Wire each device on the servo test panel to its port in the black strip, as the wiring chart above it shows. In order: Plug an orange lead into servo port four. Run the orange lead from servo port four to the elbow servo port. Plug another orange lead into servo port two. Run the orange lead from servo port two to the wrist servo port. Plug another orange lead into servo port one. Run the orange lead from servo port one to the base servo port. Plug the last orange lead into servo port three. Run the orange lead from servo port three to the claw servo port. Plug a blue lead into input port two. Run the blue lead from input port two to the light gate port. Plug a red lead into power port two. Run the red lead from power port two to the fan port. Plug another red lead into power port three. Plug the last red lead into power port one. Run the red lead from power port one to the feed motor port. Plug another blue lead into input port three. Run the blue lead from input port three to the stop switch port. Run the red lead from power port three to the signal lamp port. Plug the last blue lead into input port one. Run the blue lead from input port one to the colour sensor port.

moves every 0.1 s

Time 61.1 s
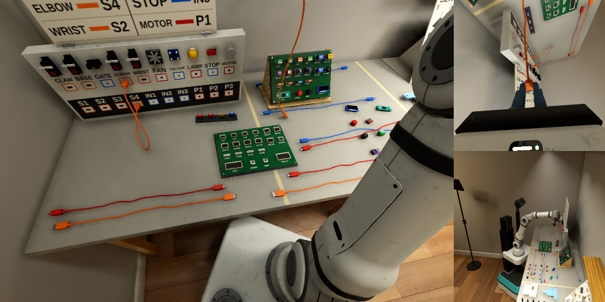C555 R525522374423564507491500400015e552517285 E521556

hold
R491484493
R482470486500501500500
R476465482
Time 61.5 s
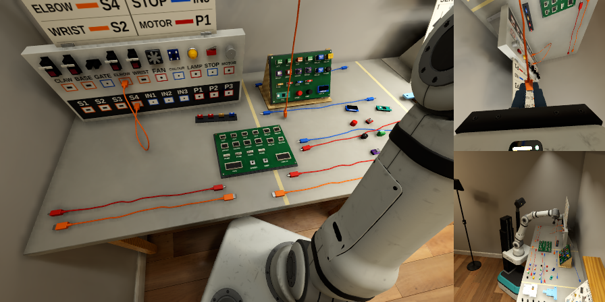C555 R522517372423564507490500400015e551517284 E521556

R476471483500501499500
R475479483
R472484480500501499500
R466490476
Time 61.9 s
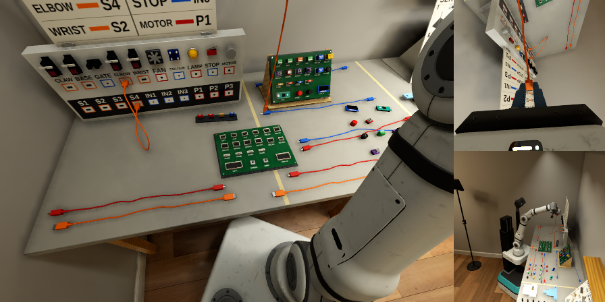C555 R513508365424565508489500401015e548515279 E521556

R459495472500501499500
R454498468500501499500
R453499467500502499500
R455500467500502499500
